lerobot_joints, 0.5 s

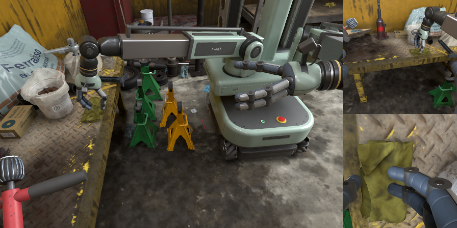R joints 72 101 233 -1 -83 13, 266 -853 506, 7 -30 -95, 8 -95 30, 32, tips 0 -56 145, 12 -6 143, -12 -8 142. L joints -29 106 244 77 -81 19, 540 -370 759, -27 -95 -18, -96 28 0, 126, tips 0 75 145, 12 -74 147, -12 -74 147. Torso joints 106. Camera 916 -546 1024, -73 3 -68, 8 100 -4
{"right_j1.pos": 72.0, "right_j2.pos": 100.9, "right_j3.pos": 233.2, "right_j4.pos": -1.4, "right_j5.pos": -83.2, "right_j6.pos": 12.7, "right_grip.pos": 26, "right_thumb_x.pos": 0.0, "right_thumb_y.pos": -56.5, "right_thumb_z.pos": 145.4, "right_index_x.pos": 11.5, "right_index_y.pos": -5.5, "right_index_z.pos": 142.6, "right_middle_x.pos": -11.5, "right_middle_y.pos": -8.5, "right_middle_z.pos": 142.3, "left_j1.pos": -29.0, "left_j2.pos": 106.4, "left_j3.pos": 243.7, "left_j4.pos": 76.5, "left_j5.pos": -80.8, "left_j6.pos": 18.6, "left_grip.pos": 100, "left_thumb_x.pos": 0.0, "left_thumb_y.pos": 75.1, "left_thumb_z.pos": 145.5, "left_index_x.pos": 11.5, "left_index_y.pos": -74.1, "left_index_z.pos": 146.5, "left_middle_x.pos": -11.5, "left_middle_y.pos": -74.1, "left_middle_z.pos": 146.5, "t1.pos": 106.0}

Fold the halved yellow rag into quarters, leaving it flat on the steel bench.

{"right_j1.pos": 71.4, "right_j2.pos": 101.4, "right_j3.pos": 217.8, "right_j4.pos": -5.2, "right_j5.pos": -80.3, "right_j6.pos": 14.2, "right_grip.pos": 26, "right_thumb_x.pos": 0.0, "right_thumb_y.pos": -56.5, "right_thumb_z.pos": 145.4, "right_index_x.pos": 11.5, "right_index_y.pos": -6.1, "right_index_z.pos": 142.9, "right_middle_x.pos": -11.5, "right_middle_y.pos": -9.0, "right_middle_z.pos": 142.4, "left_j1.pos": -29.0, "left_j2.pos": 106.4, "left_j3.pos": 243.7, "left_j4.pos": 76.5, "left_j5.pos": -80.8, "left_j6.pos": 18.6, "left_grip.pos": 100, "left_thumb_x.pos": 0.0, "left_thumb_y.pos": 75.2, "left_thumb_z.pos": 145.4, "left_index_x.pos": 11.5, "left_index_y.pos": -74.1, "left_index_z.pos": 146.5, "left_middle_x.pos": -11.5, "left_middle_y.pos": -74.1, "left_middle_z.pos": 146.5, "t1.pos": 106.0}
